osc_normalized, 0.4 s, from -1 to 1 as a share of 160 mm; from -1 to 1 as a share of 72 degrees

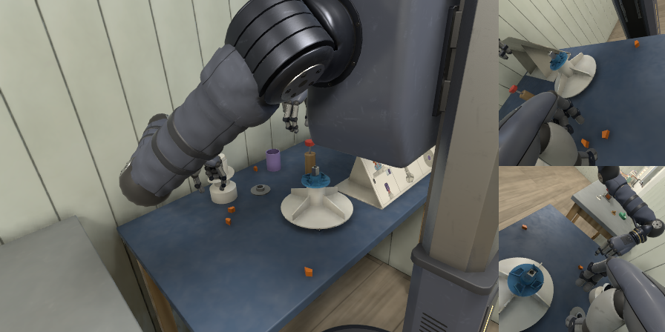R 398 -178 257, 1 1 -100, -1 100 1, 45, tips 15 17 124, 24 77 125, 6 77 126, -10 41 65, -21 39 58. L 486 117 138, 0 0 -100, 62 79 0, 26, tips 15 -18 124, 15 -75 125, 6 -44 74, -10 -40 66, -21 -39 59. Base. Camera -217 512 587, 71 -55 -44, -65 -75 -11

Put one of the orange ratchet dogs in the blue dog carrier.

[0.478, -0.222, 0.165, -0.002, 0.008, -0.345, 0.06, 0.000, 0.000, 0.000, 0.000, 0.000, 0.000, 0.000, 0.000, 0.000, 0.000, -0.008, 0.010, 0.002, 0.000, 0.007, -0.064, -0.145, -0.429, 0.001, -0.003, -0.286, 0.56, -0.001, -0.052, -0.001, -0.001, 0.053, -0.001, 0.000, 0.000, 0.000, 0.005, 0.000, 0.002, 0.000, 0.000, 0.000, 0.000, 0.000, 0.000]
